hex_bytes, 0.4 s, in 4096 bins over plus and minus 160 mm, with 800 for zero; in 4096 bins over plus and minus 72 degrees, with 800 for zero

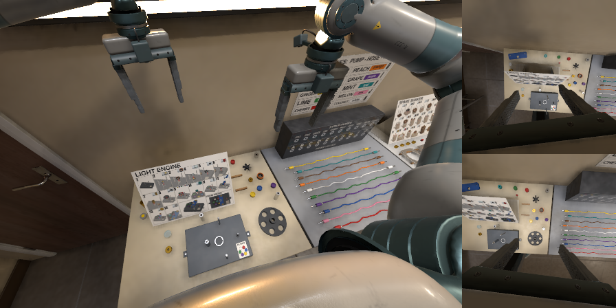R 198 303 376, 0 100 -1, 98 0 19, 107. L -208 251 414, -1 100 0, 88 0 47, 104. Base. Camera 811, 0 76 65, 100 0 0

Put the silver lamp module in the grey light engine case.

9377F0C977F97FE8C93C682350EBCD7FD80563444D800800800
